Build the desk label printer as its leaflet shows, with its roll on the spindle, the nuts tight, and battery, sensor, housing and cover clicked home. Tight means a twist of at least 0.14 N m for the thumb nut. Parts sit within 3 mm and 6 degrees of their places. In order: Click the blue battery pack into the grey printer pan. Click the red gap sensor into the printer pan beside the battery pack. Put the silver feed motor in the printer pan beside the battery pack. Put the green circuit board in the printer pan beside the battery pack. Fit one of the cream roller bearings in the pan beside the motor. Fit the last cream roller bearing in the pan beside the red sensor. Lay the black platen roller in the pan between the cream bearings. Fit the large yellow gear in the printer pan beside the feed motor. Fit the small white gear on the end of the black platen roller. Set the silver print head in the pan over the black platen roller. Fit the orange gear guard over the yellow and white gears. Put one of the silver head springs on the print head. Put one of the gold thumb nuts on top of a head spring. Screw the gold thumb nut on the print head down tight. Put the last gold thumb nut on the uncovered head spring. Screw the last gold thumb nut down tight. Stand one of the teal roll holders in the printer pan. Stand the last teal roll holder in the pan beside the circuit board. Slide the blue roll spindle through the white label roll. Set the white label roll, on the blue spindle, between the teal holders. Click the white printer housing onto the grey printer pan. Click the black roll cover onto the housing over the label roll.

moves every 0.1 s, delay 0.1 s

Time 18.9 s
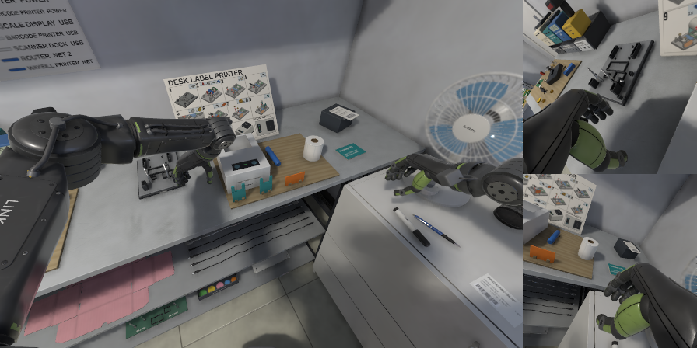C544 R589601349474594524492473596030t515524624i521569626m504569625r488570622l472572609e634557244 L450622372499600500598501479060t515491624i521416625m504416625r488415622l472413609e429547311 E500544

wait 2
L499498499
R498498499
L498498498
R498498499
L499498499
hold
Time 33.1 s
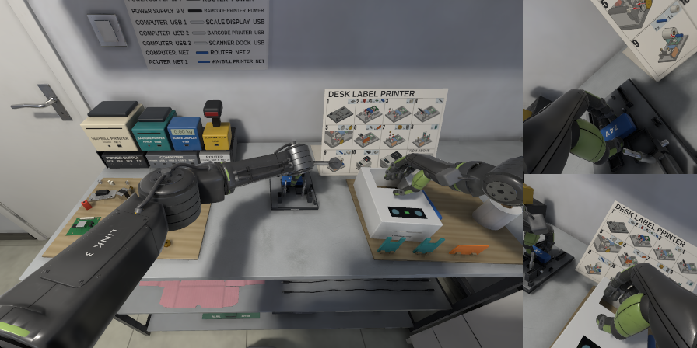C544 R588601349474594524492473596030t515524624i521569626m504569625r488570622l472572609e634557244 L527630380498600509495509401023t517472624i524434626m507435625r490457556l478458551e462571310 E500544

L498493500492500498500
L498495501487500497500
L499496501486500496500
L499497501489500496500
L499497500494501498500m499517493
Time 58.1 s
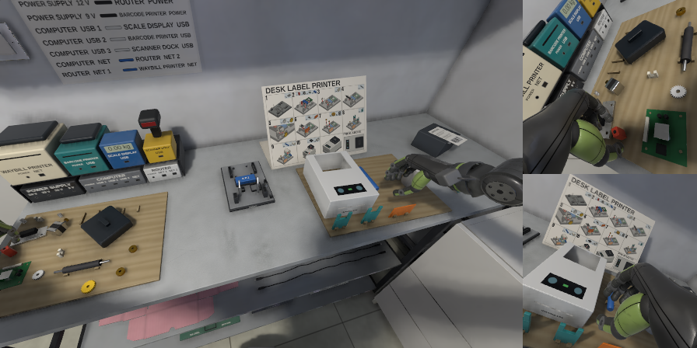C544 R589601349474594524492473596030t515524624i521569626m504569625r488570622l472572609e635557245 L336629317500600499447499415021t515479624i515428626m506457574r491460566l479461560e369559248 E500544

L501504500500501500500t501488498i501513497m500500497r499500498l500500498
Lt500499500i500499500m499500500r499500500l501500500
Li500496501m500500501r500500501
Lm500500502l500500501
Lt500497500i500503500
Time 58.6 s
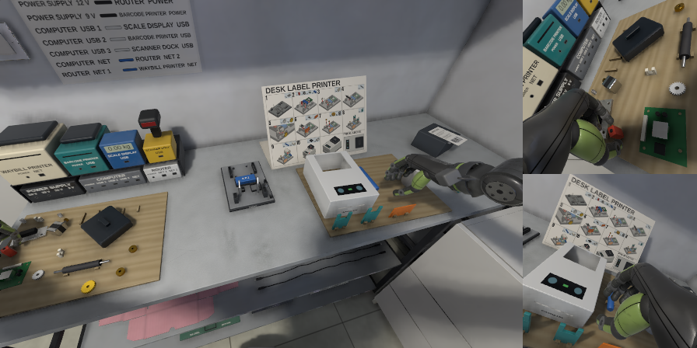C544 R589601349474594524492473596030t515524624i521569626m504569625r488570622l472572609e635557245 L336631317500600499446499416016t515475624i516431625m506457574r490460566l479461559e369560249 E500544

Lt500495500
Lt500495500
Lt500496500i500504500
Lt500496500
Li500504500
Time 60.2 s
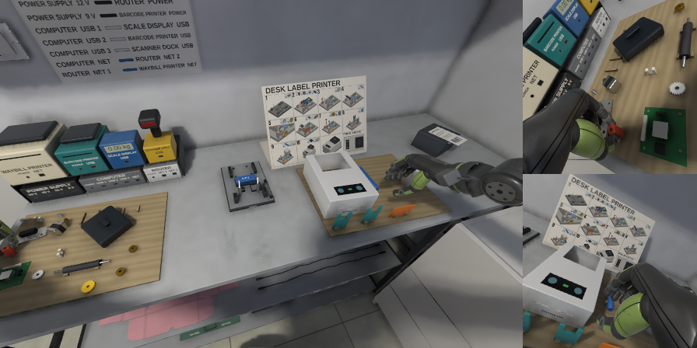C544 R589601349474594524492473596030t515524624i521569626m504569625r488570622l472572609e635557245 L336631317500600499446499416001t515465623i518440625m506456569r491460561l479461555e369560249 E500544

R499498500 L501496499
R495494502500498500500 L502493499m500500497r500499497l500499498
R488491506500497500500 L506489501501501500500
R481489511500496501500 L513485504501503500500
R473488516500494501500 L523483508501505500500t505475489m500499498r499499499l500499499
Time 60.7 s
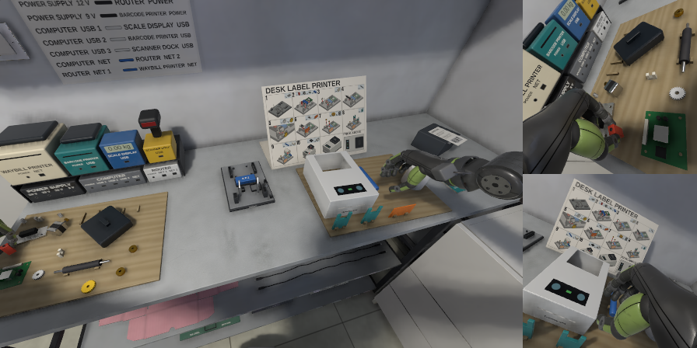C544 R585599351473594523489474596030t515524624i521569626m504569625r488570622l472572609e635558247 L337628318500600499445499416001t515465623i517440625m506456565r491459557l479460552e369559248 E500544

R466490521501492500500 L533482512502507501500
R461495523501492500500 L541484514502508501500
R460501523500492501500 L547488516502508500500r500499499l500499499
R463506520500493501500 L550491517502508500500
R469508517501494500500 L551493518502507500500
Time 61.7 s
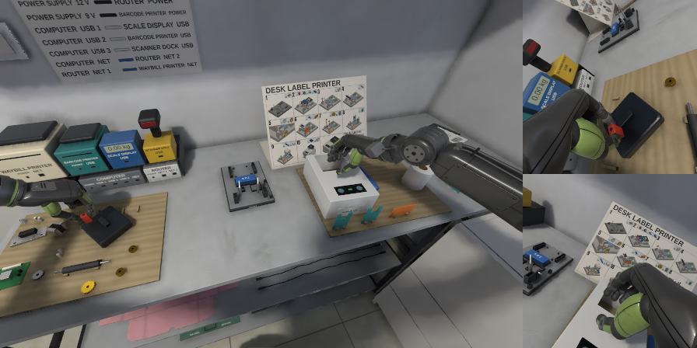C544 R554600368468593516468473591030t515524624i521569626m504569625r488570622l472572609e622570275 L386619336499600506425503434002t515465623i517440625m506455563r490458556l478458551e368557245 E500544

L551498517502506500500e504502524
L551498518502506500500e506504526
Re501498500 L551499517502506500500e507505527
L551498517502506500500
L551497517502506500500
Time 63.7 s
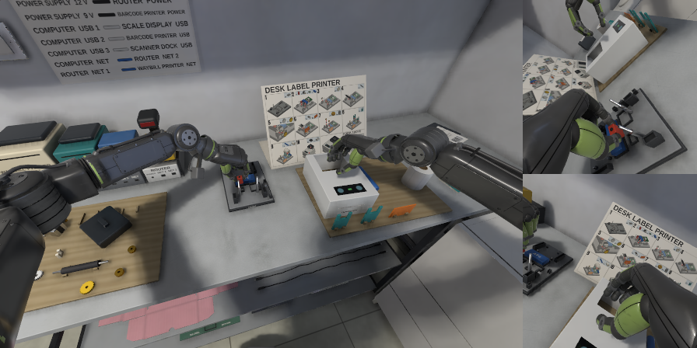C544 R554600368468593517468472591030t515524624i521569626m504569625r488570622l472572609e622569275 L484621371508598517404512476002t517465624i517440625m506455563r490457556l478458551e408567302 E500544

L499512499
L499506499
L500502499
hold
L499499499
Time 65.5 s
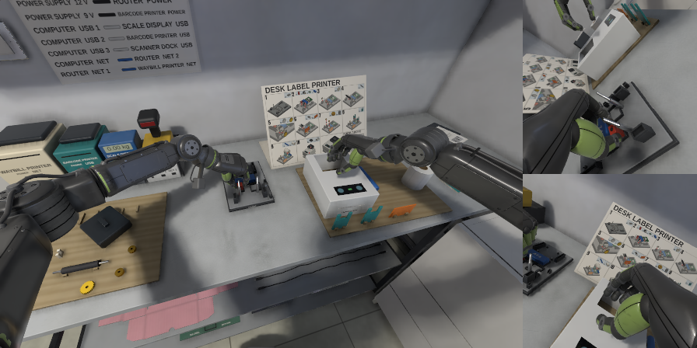C544 R554600368468593517468472591030t515524624i521569626m504569625r488570622l472572609e622569275 L483628371508598519403512479002t517465624i517440625m506455563r490457556l478458551e409571302 E500544

L500499499499499506500t502475490
L502500499498499508500
L502500500497499508500
L502500498497499506500
L501499499497499502500
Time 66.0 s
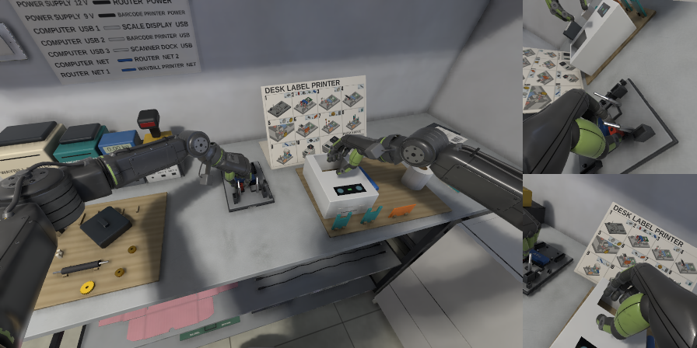C544 R554601368468593517468472591030t515524624i521569626m504569625r488570622l472572609e622569275 L484628371496599515403500477002t517465624i517440625m506455563r490457556l478458551e413567305 E500544

L500499499495500499500
L499499501492500498500
L499500502491500498500
L499501502492500498500
L499502500
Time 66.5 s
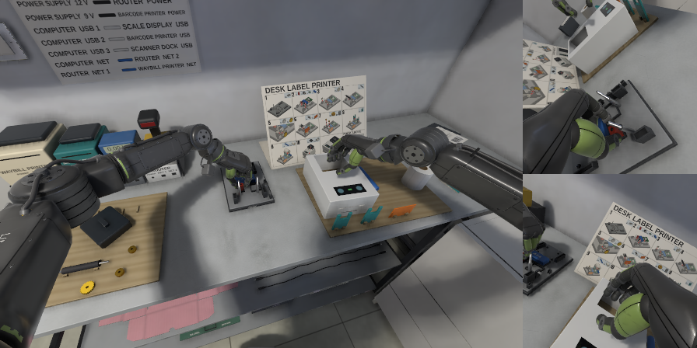C544 R554601368468593517468472591030t515524624i521569626m504569625r488570622l472572609e622569275 L484629372498600503403498476002t517465624i517440625m506455563r490457556l478458551e418568307 E500544

L499503499
L499504499
L499506499
L499507499
L499499499500500500500
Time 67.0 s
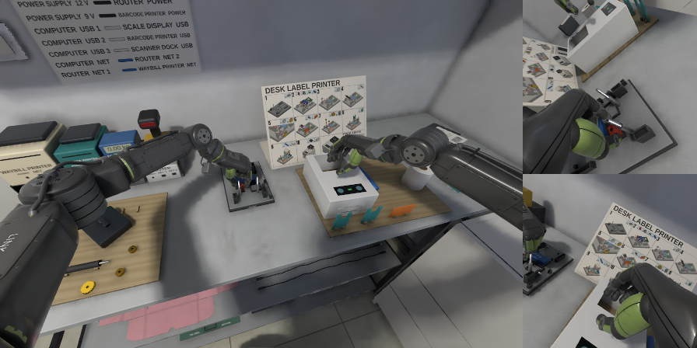C544 R554600368468593517468472591030t515524624i521569626m504569625r488570622l472572609e622569275 L484630373499600501403499476002t517465624i517441625m507455563r490457556l478458551e420569308 E500544

hold
hold
Lt501474489
hold
hold
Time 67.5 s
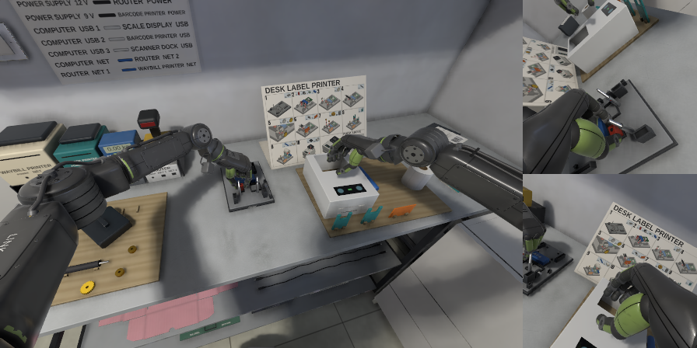C544 R554600368468593517468472591030t515524624i521569626m504569625r488570622l472572609e622569275 L484630372499600501403499476002t517465624i517441625m507455563r490457556l478458551e420569307 E500544

Lt501476490i503524489
Lt500488496i501512496
L499500498t500501500i499500500
Lt500502500i499498500
Lt500504500i500496500
hold
Li500498500
Lt500502500m500501503r500501502l500501502
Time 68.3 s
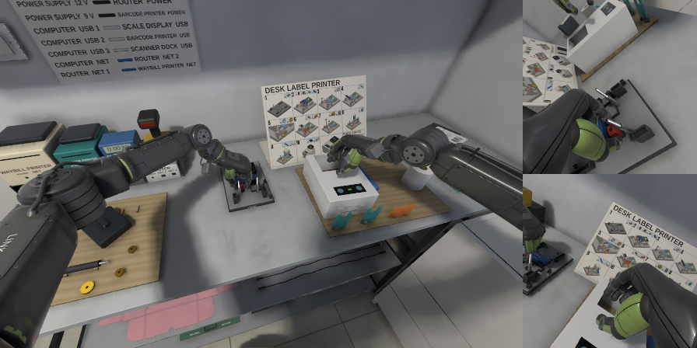C544 R554601368468593517468472591030t515524624i521569626m504569625r488570622l472572609e622569275 L484630372498600501403499476008t517469624i517437625m507455563r490457556l478458551e420569307 E500544

L500498499t499502500i499499500m500500506r500501504
L500496499m500500506r500503505l501502506
L499494499m500500506r500501506l500501503
L498489499t499500500m500501505l501502504
L498483499i499500500r500499503l501501503
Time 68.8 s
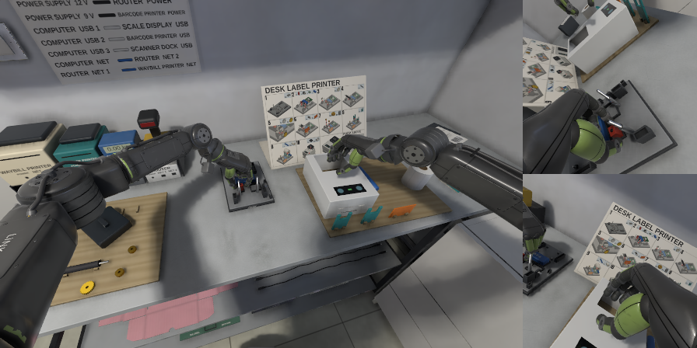C544 R554600368468593517468472591030t515524624i521569626m504569625r488570622l472572609e622569275 L484629372498600501403499476011t516472624i516435625m507456570r490460561l478460556e420569307 E500544

L494479497500498500500m500500502r500500502l501501503
L486479495499495500500t500502500i500498500m500500502r500500502
L475482492500492500500t500513500i500487500l500500501
L465486490500489499500r500501501e465489483
L456492487500487499500
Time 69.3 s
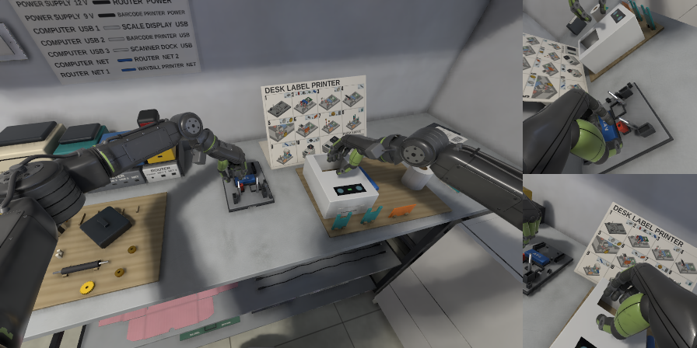C544 R554601368468593517468472591030t515524624i521569626m504569625r488570622l472572609e622569275 L480620371498600500404498471012t515473624i515434625m507457574r490459565l479461559e411564305 E500544

L451495486500487500500
L449497485499487500500
L449497485499488500500
L449498485500489500500e470494471
L449498485500489500500
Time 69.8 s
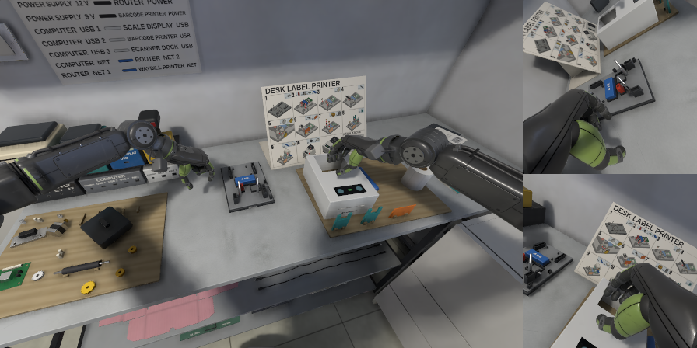C544 R554601368468593517468472591030t515524624i521569626m504569625r488570622l472572609e622569275 L452617363499600500415499447030t515484624i515422625m507457575r490460566l479461559e391561290 E500544

L449498484500489500500
L450498484500490500500
L449499485500490500500
L449499485499490500500
L450499485499490500500
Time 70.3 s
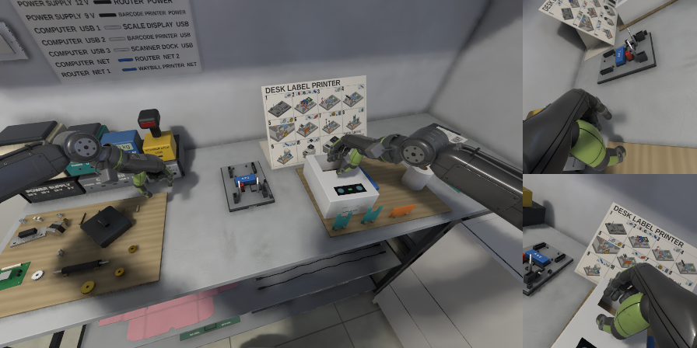C544 R554600368468593517468472591030t515524624i521569626m504569625r488570622l472572609e622569275 L424616355499600500428500431030t515485624i515422625m507457575r490460566l479461559e377559272 E500544

L450500485500490500500e488494473
L449500485500490500500
L449500485500489500500
L450501484500489500500
L450501485500489501500
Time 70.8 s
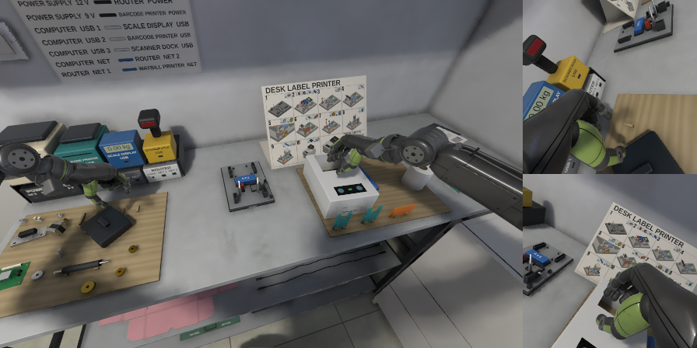C544 R554600368468593517468472591030t515524624i521569626m504569625r488570622l472572609e622569275 L396617348500600500443500418030t515485624i515422625m507457575r490460566l479461559e370557256 E500544

L450501485500489501500
L450502485500488500500
L451504485500487500500
L454506486500486500500
L460508487500487500500
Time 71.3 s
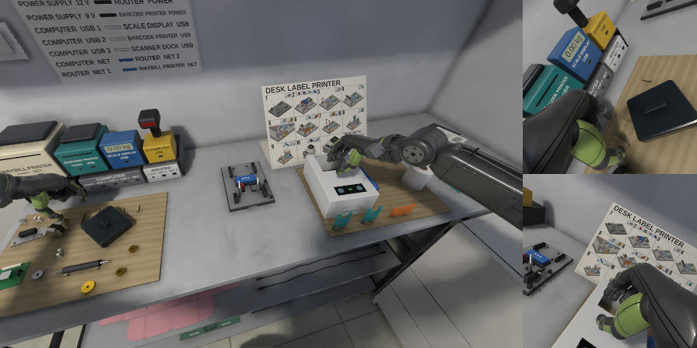C544 R554600368468593517468472591030t515524624i521569626m504569625r488570622l472572609e622569275 L371618341500600499461500408030t515485624i515422625m507457575r490460566l479461559e368556246 E500544

R501499499 L468508490500489501500
L479507493500492501500
L489506496500496500500
L496504497500498500500
hold
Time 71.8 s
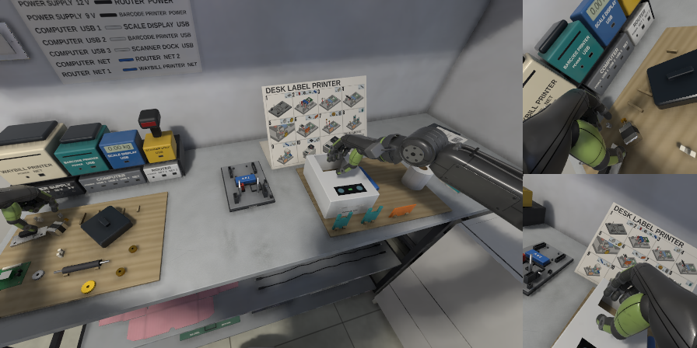C544 R555600368468593517468472591030t515524624i521569626m504569625r488570622l472572609e622569275 L353623336500600499480499402030t515485624i515422625m507457575r490460566l479461559e368556244 E500544

hold
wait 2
L501498500
L502498500
L503498500
hold
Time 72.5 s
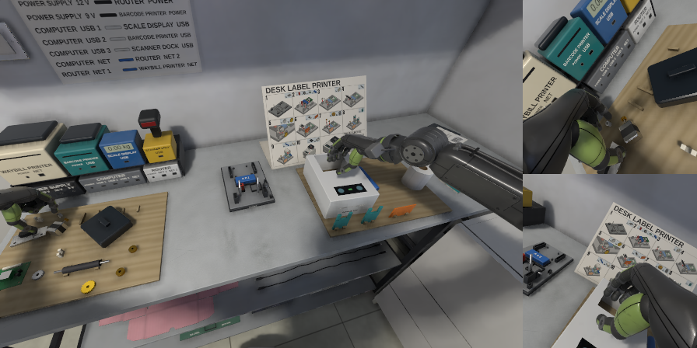C544 R555600368468593517468472591030t515524624i521569626m504569625r488570622l472572609e622569275 L353624335500600499481499402030t515485624i515422625m507457575r490460566l479461559e368556244 E500544

hold
hold
L502502498500499500500
L503507497500498500500
L503512497500498501500
L503514498500498501500
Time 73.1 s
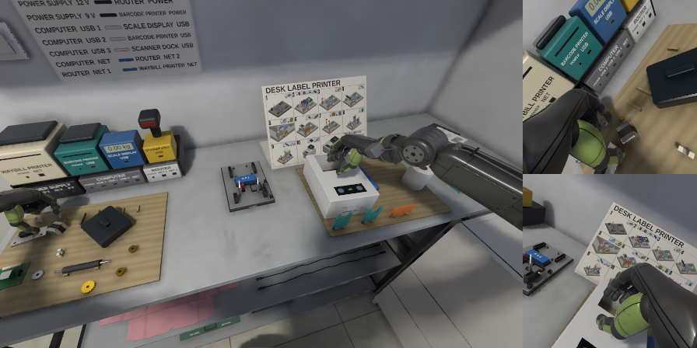C544 R555600368468593517468472591030t515524624i521569626m504569625r488570622l472572609e622569275 L353626335500600499482499402030t515485624i515422625m507457575r490460566l479461559e368556244 E500544

L502511499
L501506499
L501502499
hold
hold
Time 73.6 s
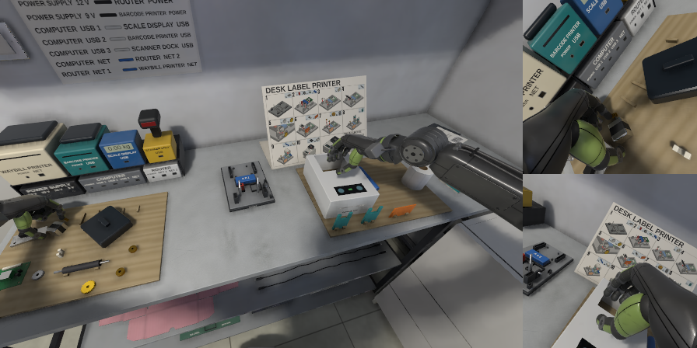C544 R555600368468593517468472591030t515524624i521569626m504569625r488570622l472572609e622569275 L354631335500600499484499401030t515485624i515422625m507457575r490460566l479461559e368557244 E500544

Lt500494500i500505500
hold
Li500505500
Lt500496500i500505500
Lt500496500i500505500
Li500505500
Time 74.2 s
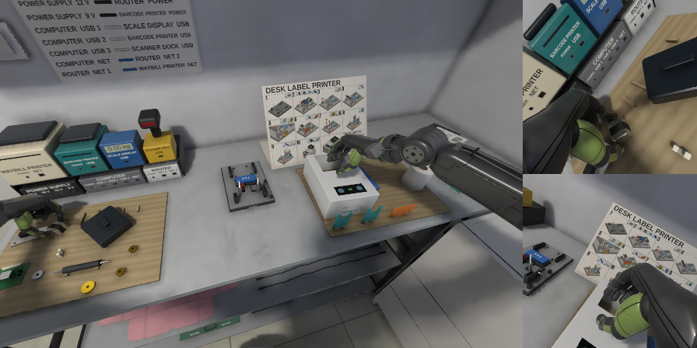C544 R555600368468593517468472591030t515524624i521569626m504569625r488570622l472572609e622569275 L354631335499600499484499401021t515479624i515428625m507457575r490460566l479461559e368557244 E500544

Lt500496500i500505500
Lt500501500i500505500
Lt500494499i501506499m500500499
Lt501482495i502517494m500500497r500500498l500499498
Lt502470490i504526489r500500497l501500497
Lt503469489i505528489m500500497l501500497
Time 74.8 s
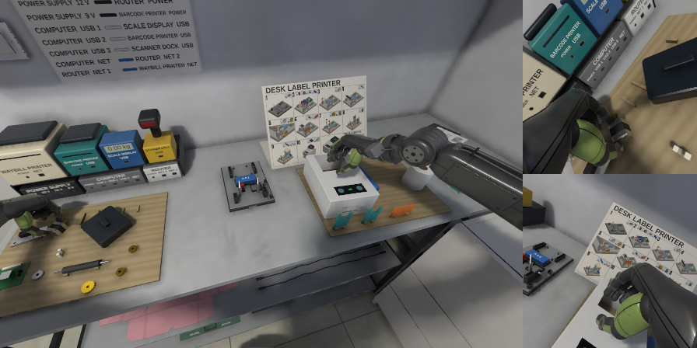C544 R555600368468593517468472591030t515524624i521569626m504569625r488570622l472572609e622569275 L354631335499600499484499401016t515476624i515434625m507457573r490460566l479461559e368557244 E500544

Lt503469489i505528489m500500497r500500497l501500498
L501496499m500500497r500500497l500500498
L501493499t509472490i491528488m500500497l500500498
L502487499t514473490i493529487m500500497r500500497l500500498
L504482500
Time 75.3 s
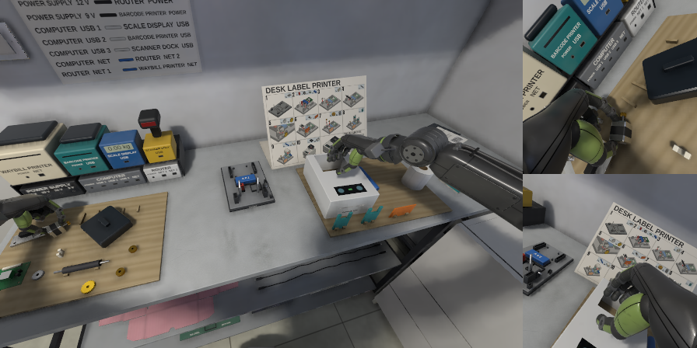C544 R555600368468593517468472591030t515524624i521569626m504569625r488570622l472572609e622569275 L354631335499600499484499401010t508471623i527435625m507457569r491460561l479461555e368557244 E500544

L510479502501503499500t511470489i504529488m500500497r500499497l500499498
L518478504501506499500
L528481507500509499500t500470489m500500497l500499498
L539486511500512499500t498471489m500499498r499499499l500499499
L546491514501513499500
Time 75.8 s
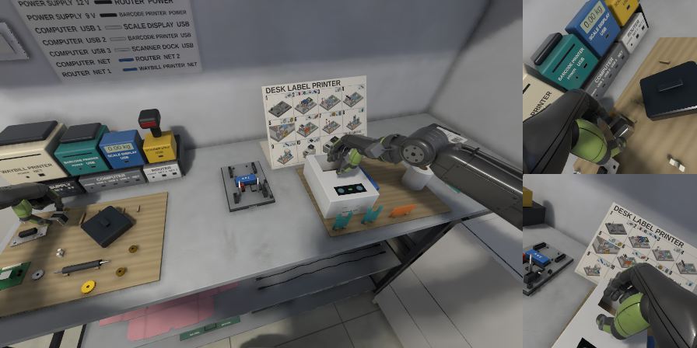C544 R555600368468593517468472591030t515524624i521569626m504569625r488570622l472572609e623569275 L362621337501600500476500403013t522474624i515434625m507457565r491459558l479460552e368556243 E500544

L549493515501512498500
L550495514500512498500m500499499r500499499l500499499e502500518
L551495514500512499500e503498521
L551494515501511499500t498471489r500499499e505501522
L551495514501510498500
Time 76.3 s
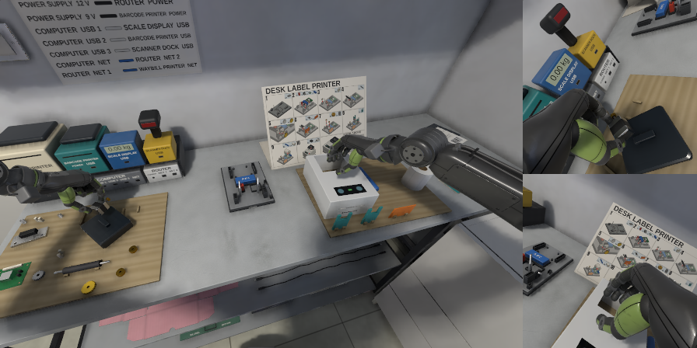C544 R555601368468593517468472591030t515524624i521569626m504569625r488570622l472572609e622569275 L388618345503600500454502411014t520474624i515434625m507455563r490458556l478458551e369556251 E500544

L550494514500509498500
L550494514500509499500
L551494515501510499500
L551494515501510499500
L550494514500509499500e516499533
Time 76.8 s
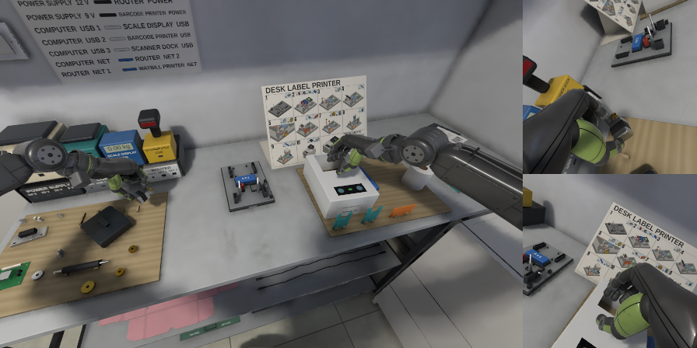C544 R554600368468593517468472591030t515524624i521569626m504569625r488570622l472572609e622569275 L416615354505600500438504422014t518474624i515433625m507455562r490458556l478458551e374558265 E500544

L550493514500509498500
L550493515500509498500t499471489i505530487r500499500
L550495514500509499500
L550494514500510499500
L550493514500510498500e530500534
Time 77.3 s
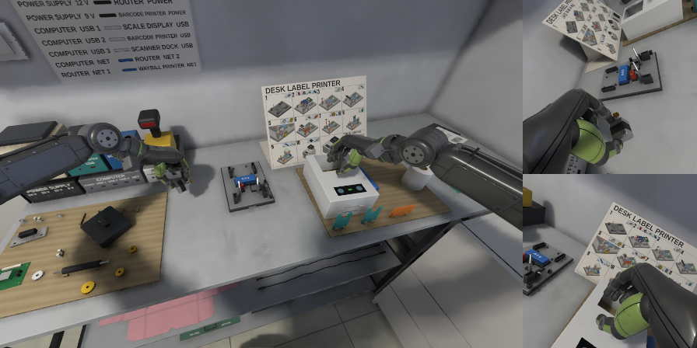C544 R554601368468593517468472591030t515524624i521569626m504569625r488570622l472572609e622569275 L443613362507600498425505434014t514473624i519433626m507455562r490457556l478458551e384559283 E500544

L550494514500510498500t508472490
L550493514501510499500t510472490
L550494514501511499500t511472490
L550494514500512498500
L548495514500512498500t510471489
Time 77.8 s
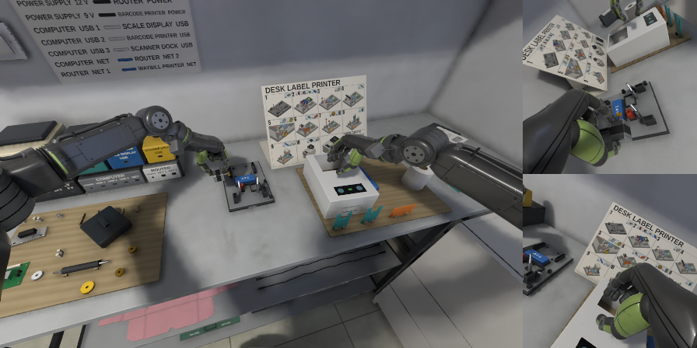C544 R554600368468593517468472591030t515524624i521569626m504569625r488570622l472572609e622569275 L471610370509600496413506450014t511473624i521434626m507455562r490457556l478458551e403560300 E500544

L545497513500513499500e552501523
L538502510500512499500t509471489
L529508508500509499500
L518516504500506499500
L508522501500503499500
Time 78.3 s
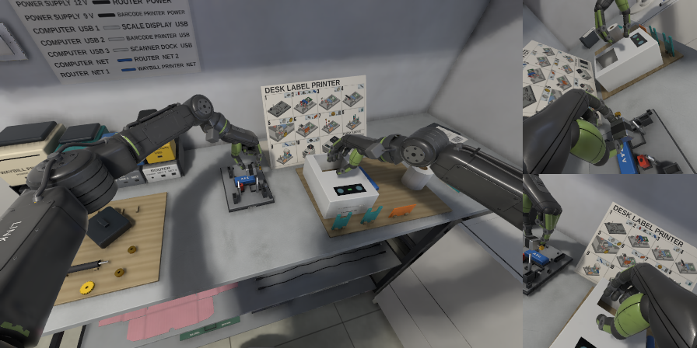C544 R554600368468593517468472591030t515524624i521569626m504569625r488570622l472572609e622569274 L493612377510599493405508471014t517474624i521434626m507455562r490457556l478458551e428563311 E500544

L501524500
L499523499
L499517498t506470489
L500514496
L500510495
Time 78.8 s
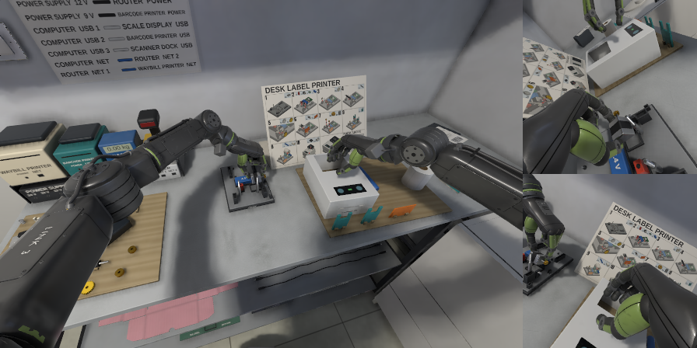C544 R554600367468593517468472591030t515524624i521569626m504569625r488570622l472572609e622569274 L496622379511599493404509473014t517474624i520434625m507455562r490457556l478458551e435569311 E500544

hold
hold
hold
L500499495505500502500
L500499495510499503500e480496498
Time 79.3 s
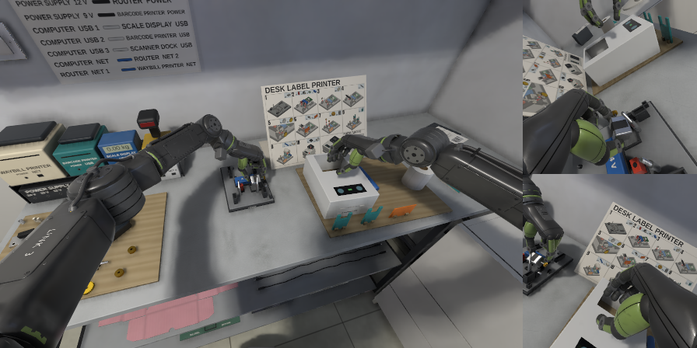C544 R554600367468593517468472591030t515524624i521569626m504569625r488570622l472572609e622569274 L496625378511599493404509473013t518473624i520435625m507455562r490457556l478458551e435570310 E500544

L500499494514498504500
L500500493517498504500
L500501493518498504500
L501501494518498505500
L501502493519497505500
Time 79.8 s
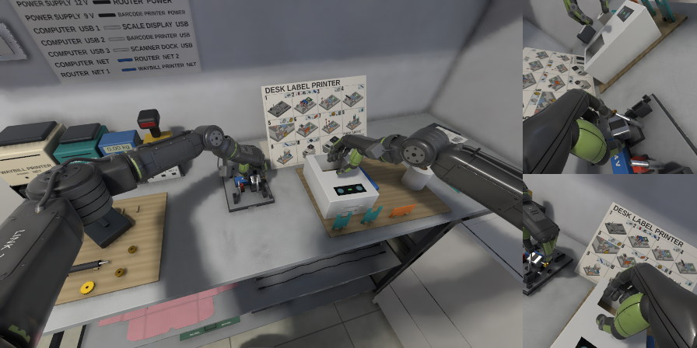C544 R554600367468593517468472591030t515524624i521569626m504569625r488570622l472572609e622569274 L496625378504598520404510472014t519474624i520434625m507455562r490457556l478458551e422567308 E500544

L501502493519497504500t506470489i500529488
L501503492518498504500
L501503492517499504500
L502501493517498504500i504527489
L502500494518498503500t502470489
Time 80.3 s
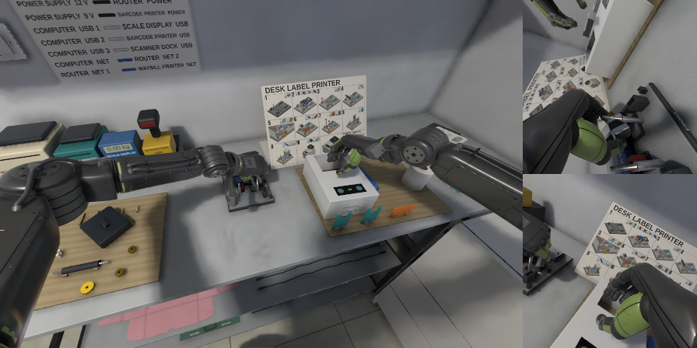C544 R554600368468593517468472591030t515524624i521569626m504569625r488570622l472572609e622569275 L496626377495587549405511471014t522474624i515434625m507455562r490457556l478458551e415566306 E500544

L501500495516498503500
L500500495513498503500t499470489
L500500496508499501500
hold
L500500498t498471489i505528489
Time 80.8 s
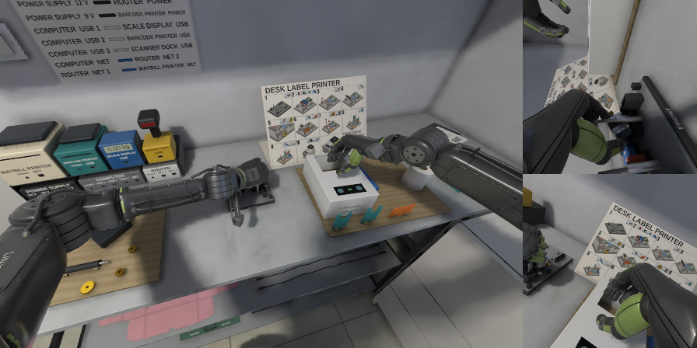C544 R554600368468593517468472591030t515524624i521569626m504569625r488570622l472572609e622569275 L496626377488569571405513472014t523474624i515434625m507455562r490457556l478458551e413579302 E500544

hold
Lt497471489
L500500497502502502500
L500501496504504504500
L500502496506505505500i503530487
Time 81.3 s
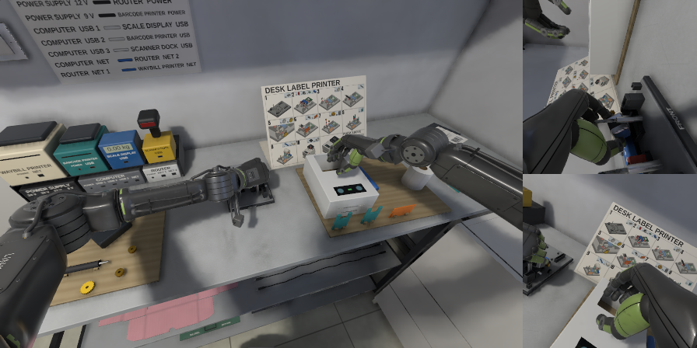C544 R554600368468593517468472591030t515524624i521569626m504569625r488570622l472572609e622569275 L496626377489568573405513473014t521473624i517433626m507455562r490457556l478458551e413579301 E500544

L500503496506506506500
L500504496506507506500t498472490
L500504495506507506500
L500504495507506506500
L502501494507506505500
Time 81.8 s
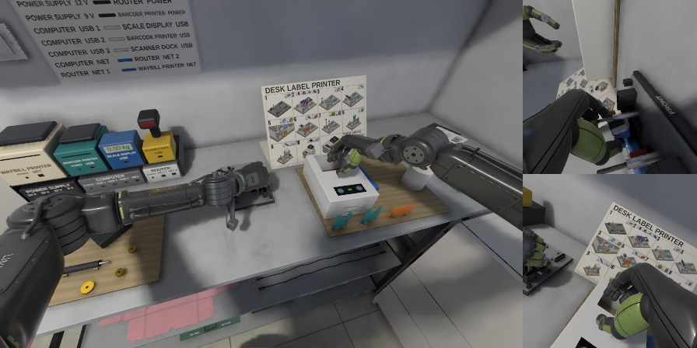C544 R554601368468593517468472591030t515524624i521569626m504569625r488570622l472572609e622569275 L496626377490558581401506484014t519474624i517433626m507455563r490457556l478458551e412579301 E500544

L502501493507507505500
L502502493507507505500
L499498499498497498500
hold
hold
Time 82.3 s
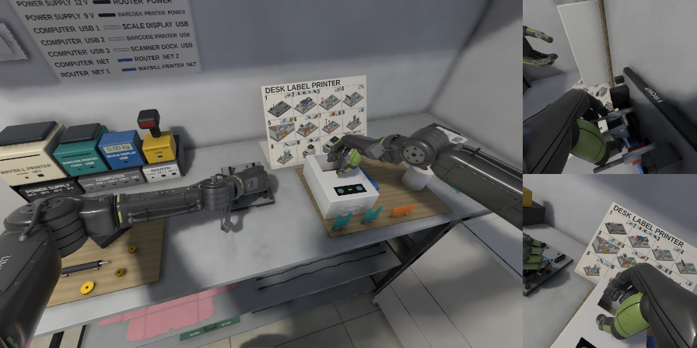C544 R554600367468593517468472591030t515524624i521569626m504569625r488570622l472572609e622569274 L496626377492553584401502490014t518473624i517433626m507455564r490457556l478458551e411580300 E500544

hold
hold
hold
L500497498502502502500
L500497498504503503500
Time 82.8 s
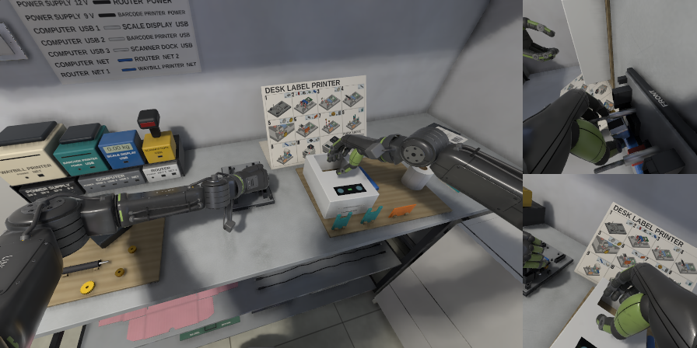C544 R554600368468593517468472591030t515524624i521569626m504569625r488570622l472572609e622569275 L496626377492554584401503488014t518473624i517433626m507455563r490457556l478458551e411580300 E500544

L500498497507505505500
L501500497508507506500
L501501497505505504500
Lt498472490
hold
